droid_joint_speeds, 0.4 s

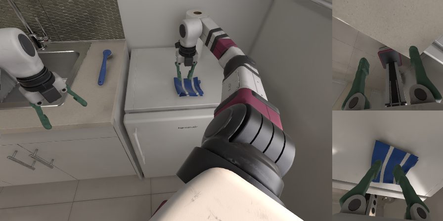R joints 25 73 58 -116 102 19, 396 -545 903, -1 -1 -100, -68 -73 1, 30. L joints 89 -8 29 -164 109 -149, 523 -77 979, 0 0 -100, 0 -100 0, 100. Torso joints 696. Camera 100 -58 1340, 41 -49 -77, -77 -64 0

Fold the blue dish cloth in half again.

[-0.87, 0.44, -0.01, 1.02, -0.57, -0.30, 0.70, 0.02, 0.01, -0.07, 0.01, -0.04, -0.02, 0.00, 0.000]
